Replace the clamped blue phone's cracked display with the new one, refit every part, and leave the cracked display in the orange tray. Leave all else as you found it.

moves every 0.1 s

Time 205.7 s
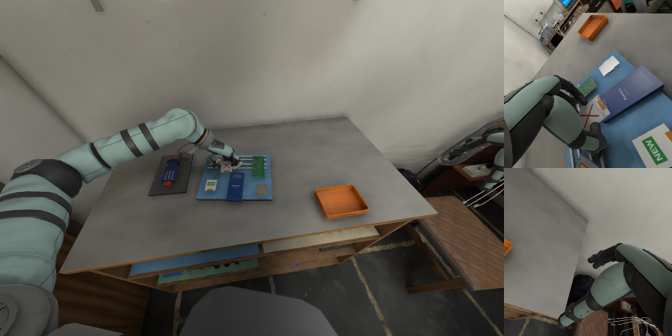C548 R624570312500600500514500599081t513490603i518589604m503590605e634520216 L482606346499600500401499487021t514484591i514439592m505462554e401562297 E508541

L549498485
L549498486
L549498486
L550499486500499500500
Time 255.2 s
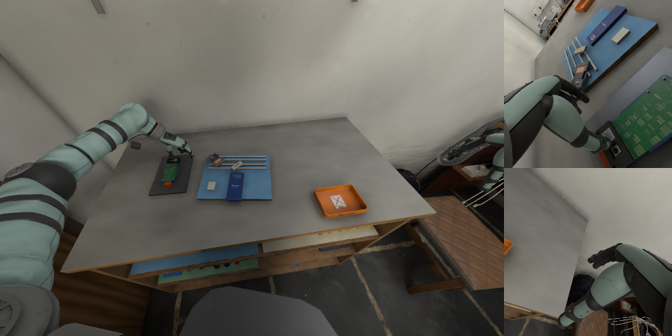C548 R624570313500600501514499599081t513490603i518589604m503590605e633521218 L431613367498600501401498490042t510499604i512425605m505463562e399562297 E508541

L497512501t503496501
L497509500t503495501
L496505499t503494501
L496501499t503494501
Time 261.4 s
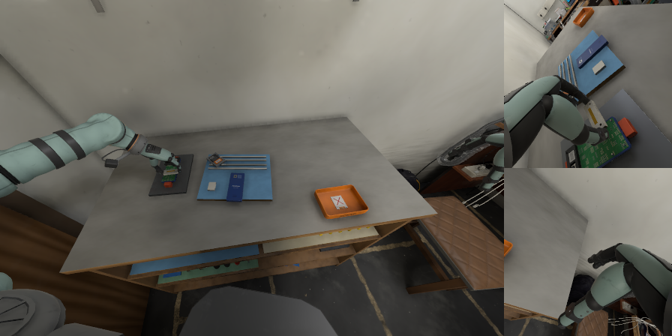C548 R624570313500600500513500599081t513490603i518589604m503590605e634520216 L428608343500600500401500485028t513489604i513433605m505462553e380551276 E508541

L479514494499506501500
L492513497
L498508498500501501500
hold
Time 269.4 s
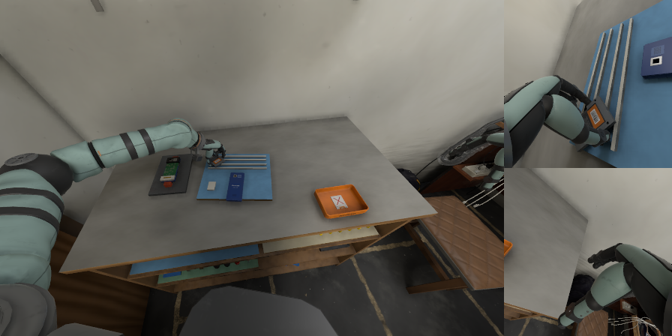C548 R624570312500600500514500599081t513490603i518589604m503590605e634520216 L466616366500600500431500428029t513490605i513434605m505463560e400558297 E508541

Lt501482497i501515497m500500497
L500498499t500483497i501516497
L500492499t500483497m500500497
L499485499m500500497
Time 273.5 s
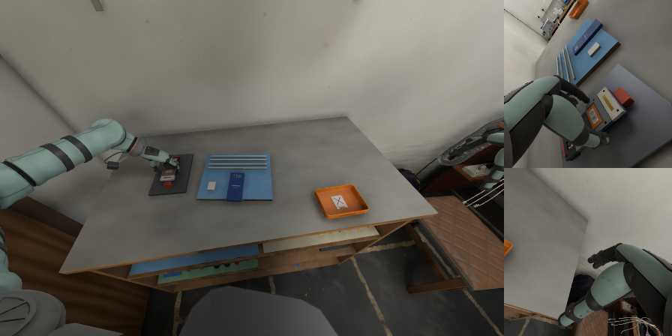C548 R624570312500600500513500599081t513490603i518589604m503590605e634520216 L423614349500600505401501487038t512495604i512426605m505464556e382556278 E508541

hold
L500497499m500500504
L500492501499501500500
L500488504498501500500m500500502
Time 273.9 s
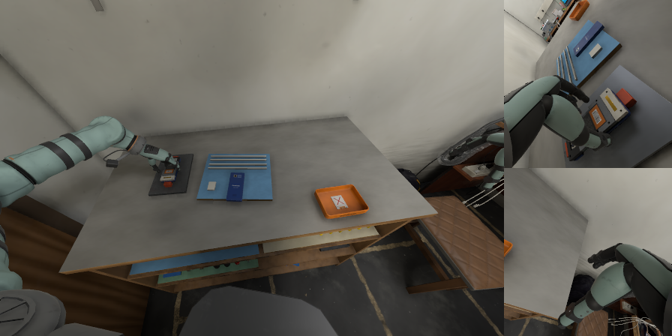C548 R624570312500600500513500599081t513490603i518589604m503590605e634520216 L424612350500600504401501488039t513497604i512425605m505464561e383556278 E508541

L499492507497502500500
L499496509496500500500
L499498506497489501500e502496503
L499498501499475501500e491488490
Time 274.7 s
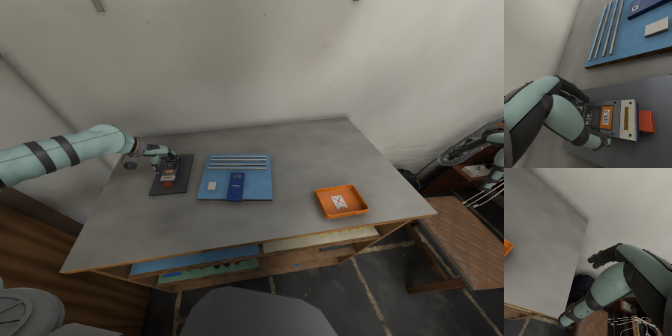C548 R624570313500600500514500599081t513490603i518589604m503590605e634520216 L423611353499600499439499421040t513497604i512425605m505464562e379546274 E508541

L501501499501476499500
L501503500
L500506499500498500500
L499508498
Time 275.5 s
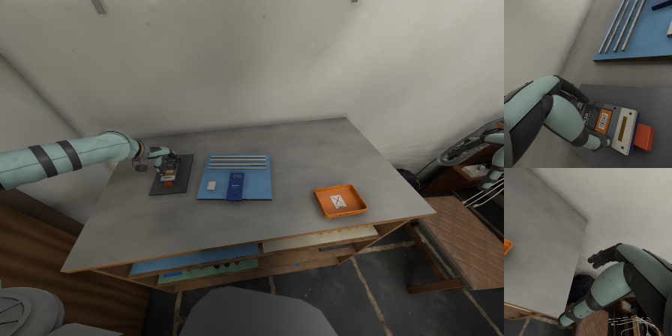C548 R624571313500600501514499599081t513490603i518589604m503590605e633521218 L423613355500600500451500413040t512497604i511425605m505464562e378545274 E508541

L498508499
L498504499t502499501
L498499499
L498495498i502500500
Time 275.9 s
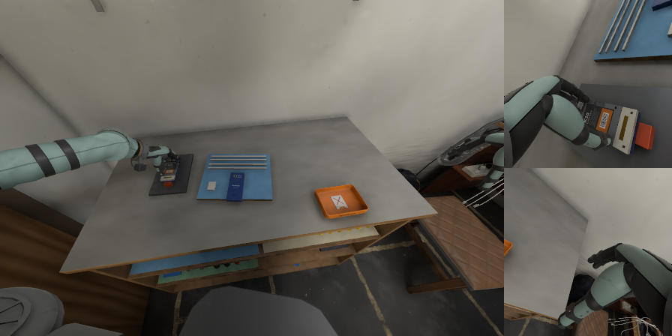C548 R624570313500600500514500599081t513490603i518589604m503590605e634520217 L423612353500600500451500413039t513496605i513425606m505464562e379545273 E508541

L499492498t500496500i501504500
L500490498t500489500i500510500m500500498
L500493498t500483499i500515500m500500497
Lt499504500i499496500m500500501
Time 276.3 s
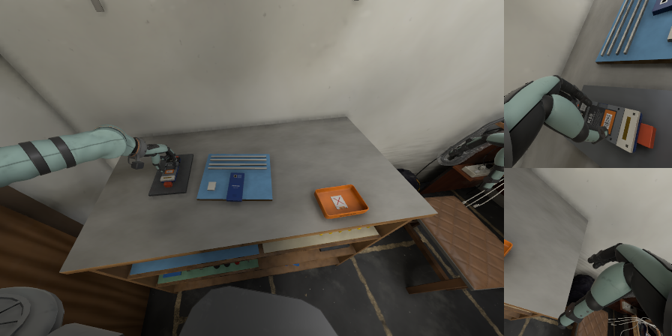C548 R624570312500600500514500599081t513490603i518589604m503590605e634520216 L423610353500600500451500413022t513484605i513436606m505464560e378543272 E508541

hold
L500499500
Li500496499
hold
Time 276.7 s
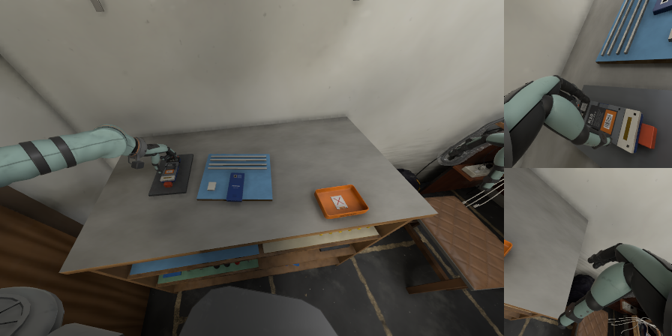C548 R624570312500600500513500599081t513490603i518589604m503590605e634520216 L423610353500600499451499413038t512496605i513425605m505464563e378543272 E508541

L501494498
L504487498500502500500
L512486496500506500500t500504499i500496500
L523492492500512500500
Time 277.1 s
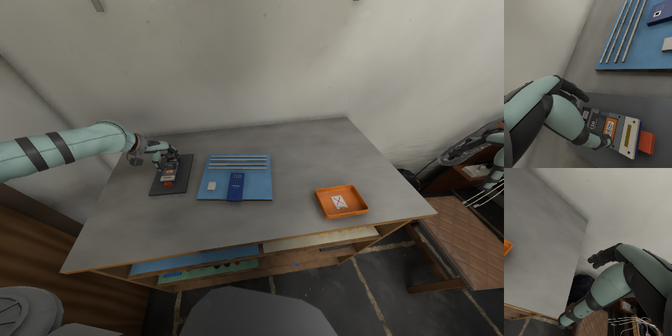C548 R624570312500600500513500599081t513490603i518589604m503590605e634520216 L427606352500600499445499417042t512498605i513423605m505464563e379542272 E508541

L532497490500516500500t500503500
L535498489500517500500
L536498489500517499500
L537499489500518499500e508508514
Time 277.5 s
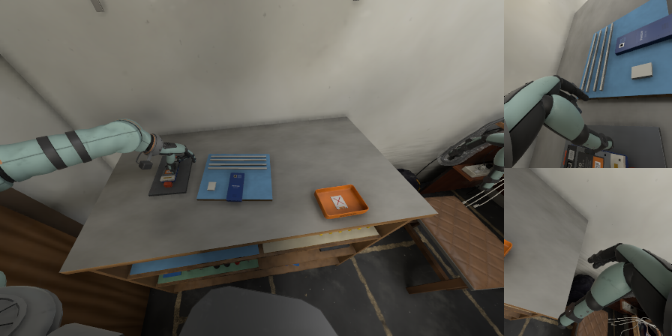C548 R624570312500600500514500599081t513490603i518589604m503590605e634520216 L443605348500600500425500434045t512500605i513421605m505464563e381545276 E508541

L536499489500518500500
L536498489500518500500
L536498489500518499500
L535499489500518499500
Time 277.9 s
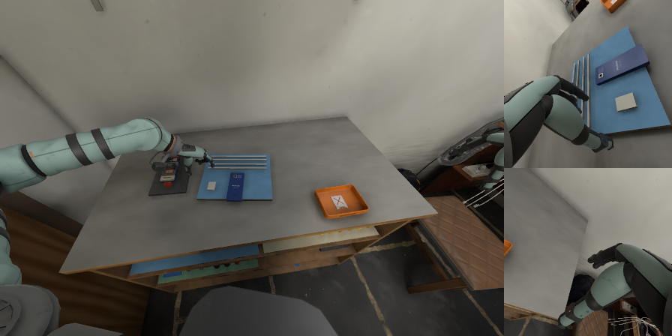C548 R624570312500600500514500599081t513490603i518589604m503590605e634520216 L459605343500600500409500458045t512500605i513421605m505464563e385549284 E508541

L535499489500518500500
L536498489500518500500
L536499488500518499500
L535499488500517499500
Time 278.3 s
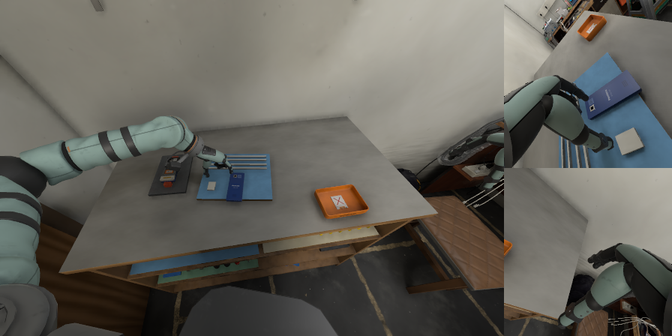C548 R624570312500600500514500599081t513490603i518589604m503590605e634520216 L475605339500600500401500484045t512500605i513421605m505464563e393554292 E508541

L533503490500516500500
L529509491500514500500
L520514493500510500500
L509515496500505499500
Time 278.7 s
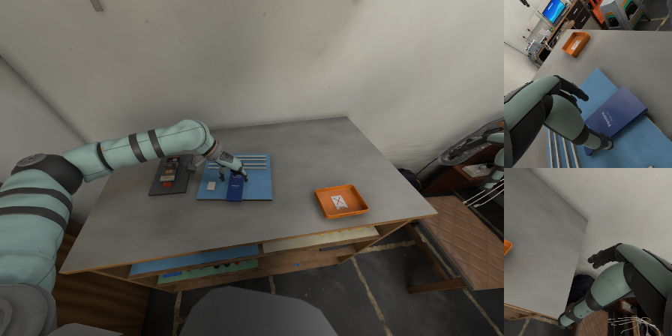C548 R624570312500600500514500599081t513490603i518589604m503590605e633520216 L486610336499600500400499503045t512500605i513421605m505464563e402560299 E508541

L501511498
hold
L499500499
hold
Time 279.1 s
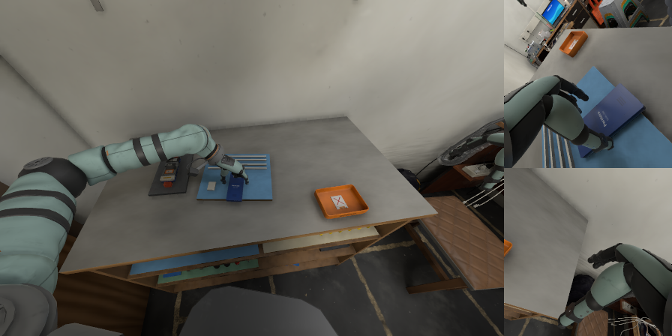C548 R624570312500600500513500599081t513490603i518589604m503590605e634520216 L487613336500600500400500503045t512500605i513421605m505464563e403562299 E508541

hold
L499504500
L498510499501501500500
L498510499
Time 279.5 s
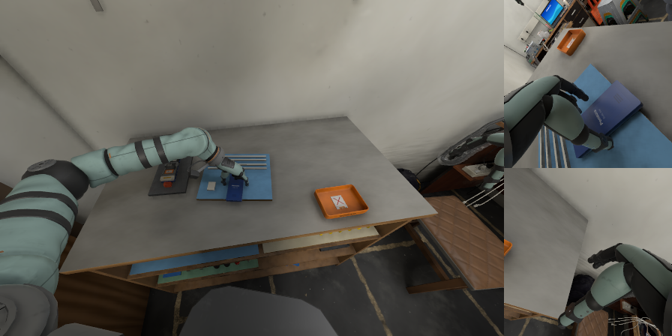C548 R624570312500600500513500599081t513490603i518589604m503590605e634520216 L486616336500600500400500504045t512500605i513421605m505464563e403564298 E508541

L499507499
L499503499
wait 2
Lt500499500i500503500
Lt500497500i500506500
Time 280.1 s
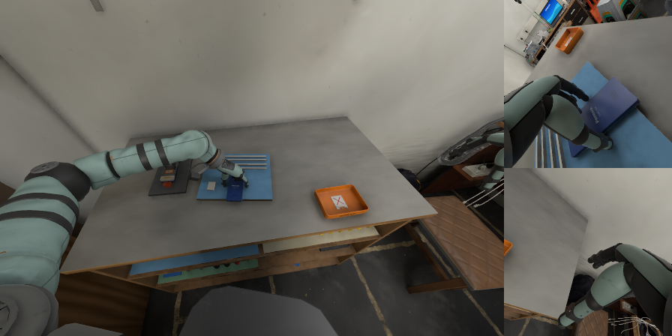C548 R624570312500600500514500599081t513490603i518589604m503590605e634520216 L486618336500600500400500504044t512499605i513423605m505464563e403565298 E508541

hold
Lt500497500i500506500
Lt500497500i500505500
Lt500497500i500506500
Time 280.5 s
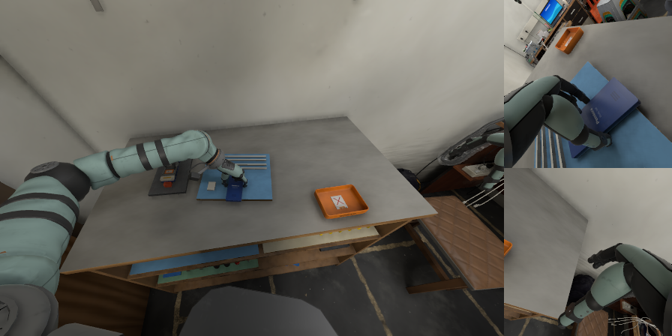C548 R624570312500600500513500599081t513490603i518589604m503590605e634520216 L486618336500600500400500504036t512496605i513430605m505464563e403565298 E508541

Lt500497500i500505500
Lt500497500i500505500
Lt500499500i500503500m500500499
Lt501494500i501506500m500500498
Lt501492500i501507499m500500497
L500493499t501491500i501508499m500500497
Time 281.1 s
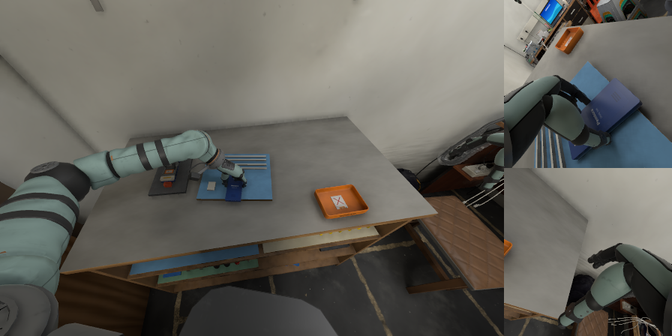C548 R624570312500600500513500599081t513490603i518589604m503590605e634520216 L486617336500600500400500504033t513495605i513433605m505464560e403565298 E508541

L499486499t500491500i500508499m500500497
L499479500m500500497e499485503
L496475501e497483502
L482477504499499500500m500500497
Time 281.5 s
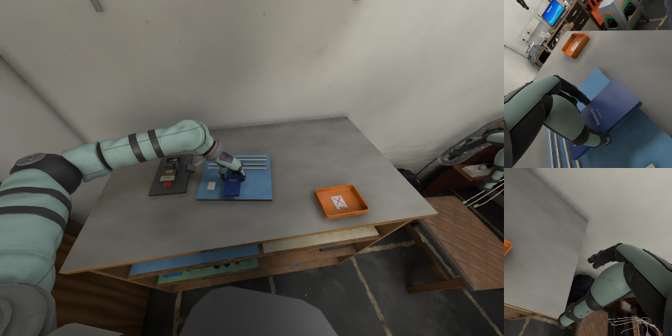C548 R624570312500600500514500599081t513490603i518589604m503590605e633520216 L485608336500600500400500504033t513494605i513434605m505463557e402559299 E508541

L466483509499498500500
L455491512500497500500
L450496514500497500500m500500498
L449498514500497500500
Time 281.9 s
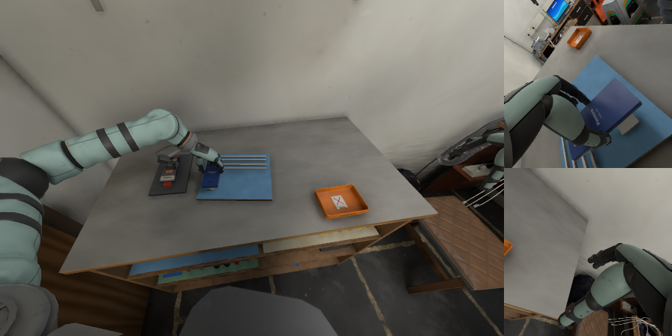C548 R624570312500600500513500599081t513490603i518589604m503590605e634520216 L465605342500600500400500499033t513495605i513434605m505463554e394555292 E508541

L450499514500497500500
L450499514500497500500m500499499
L450499514500496500500
L450499514500496500500
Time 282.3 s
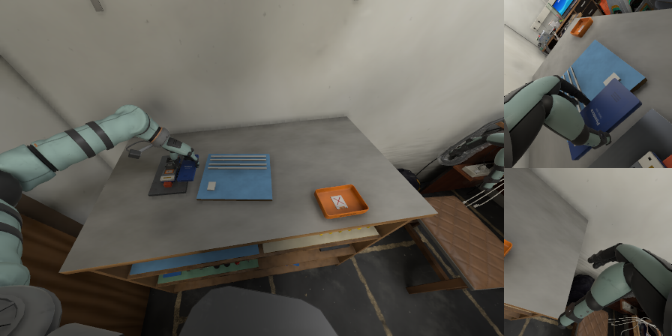C548 R624570312500600500513500599081t513490603i518589604m503590605e634520216 L443605348501600500400501494034t513495605i512434605m505463553e387554285 E508541

L450499514500497501500
L454501513500497501500
L461505511500497500500e501500501
L477510507
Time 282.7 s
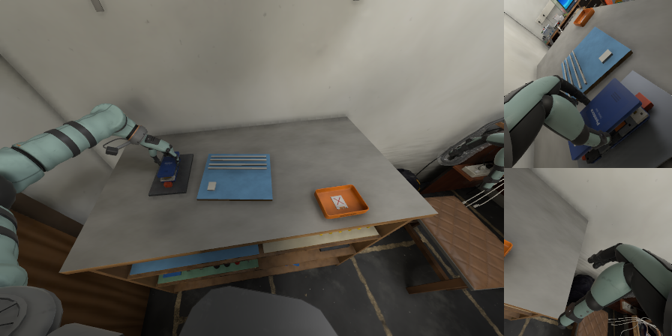C548 R624570312500600500513500599081t513490603i518589604m503590605e634520216 L424607354502600500401502490034t513495605i512434605m505462553e386554284 E508541

L491512502
L498507499
L500501499
hold
hold
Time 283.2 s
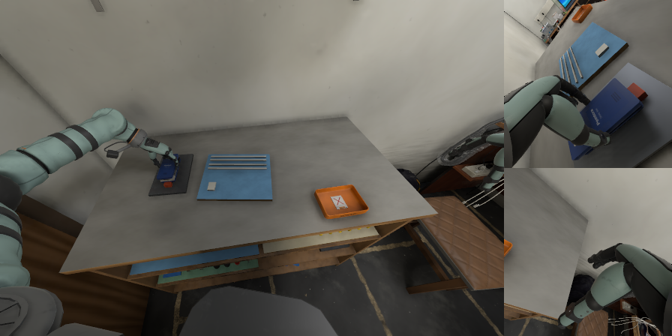C548 R624570312500600500513500599081t513490603i518589604m503590605e634520216 L423610354501600500401501490034t513495605i512434605m505462553e387556284 E508541

L501500499500500501500
L502501498
L503500498
L502500499
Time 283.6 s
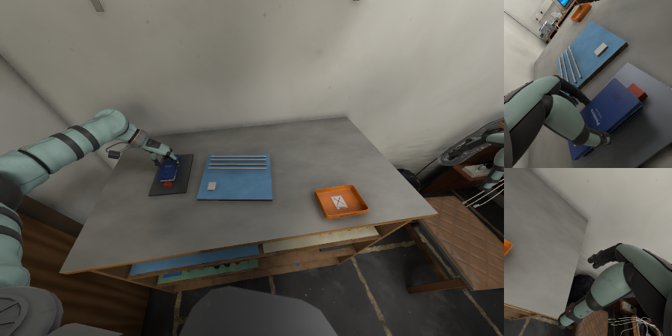C548 R624570312500600500514500599081t513490603i518589604m503590605e634520216 L424611354500600500401500490034t513495605i512434605m505462553e387556284 E508541

L501502499501500500500
L500503499
L500503499
L500503499
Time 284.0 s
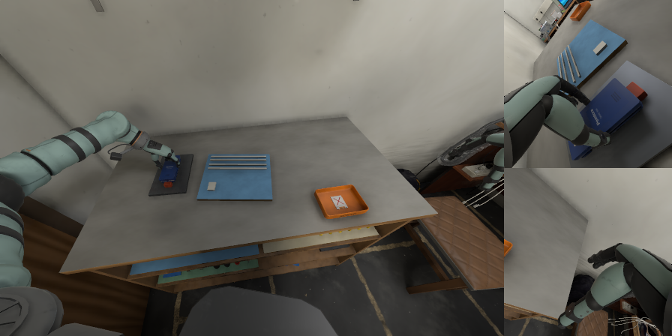C548 R624570312500600500513500599081t513490603i518589604m503590605e634520216 L424613354500600500401500490034t513495605i512434605m505462553e387557284 E508541

L500502499
L500502499
hold
hold
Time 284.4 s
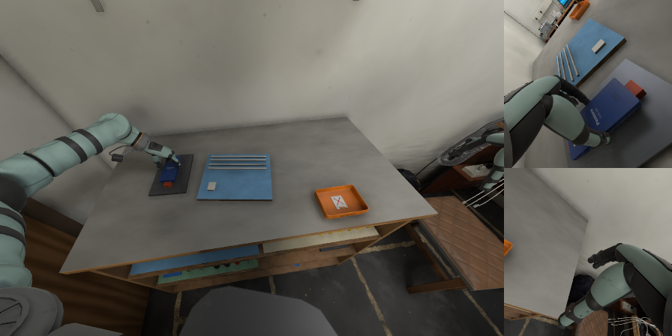C548 R624570312500600500513500599081t513490603i518589604m503590605e634520216 L424614354500600500401500490034t512494605i512434605m505462553e387557285 E508541

hold
Lt500493500i501506500
Lt500498500i500502500
Lt500501500i500499500
Lt500501500i500499500
Lt500502500i500498500
Lt500503500i500498500
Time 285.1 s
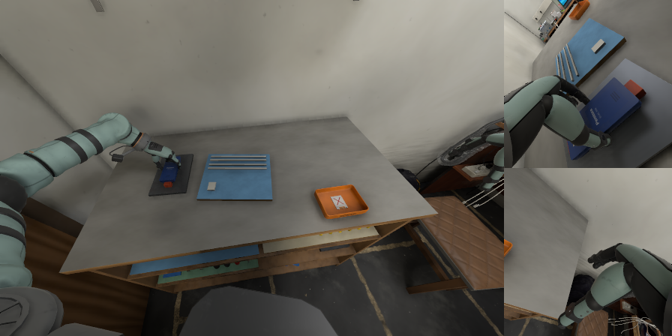C548 R624570312500600500513500599081t513490603i518589604m503590605e634520216 L424614354500600500401500490037t512497605i512431605m505462553e387557284 E508541

Lt500506500i500493500m500500501
Li500491500m500501505
Lt500502500m500501506
Lt500499500i500496500m500501506
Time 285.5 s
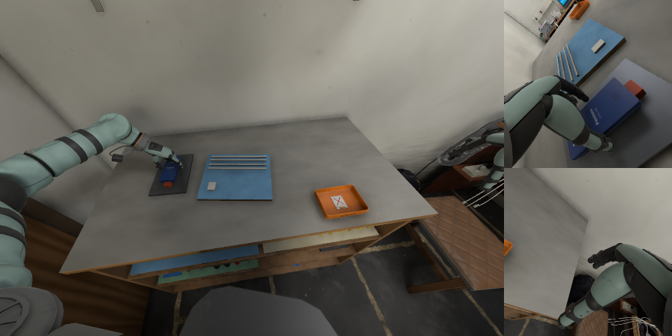C548 R624570312500600500513500599081t513490603i518589604m503590605e634520216 L424614354500600500401500490046t512501605i512423605m505464558e387557284 E508541

L500497499m500500505
L500492499
L502487499
L512490499
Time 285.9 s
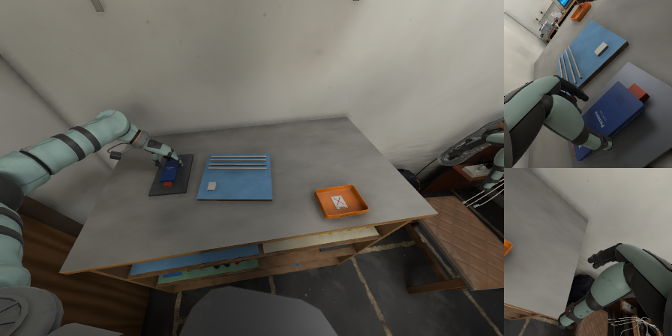C548 R624570312500600500513500599081t513490603i518589604m503590605e634520216 L425611354500600500401500490045t512500605i512421605m505464562e387556284 E508541

L520495500500500501500
L520498501
L515499501
L508501499
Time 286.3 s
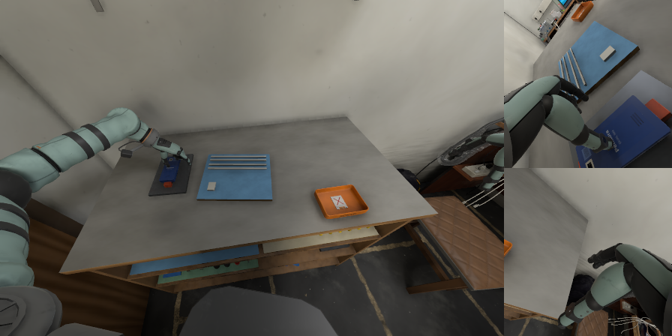C548 R624570312500600500513500599081t513490603i518589604m503590605e634520216 L433611355499600500401499490045t512500605i512421605m505463562e388556286 E508541

L502504498
L499508498
L499511499
L499514499t501499500
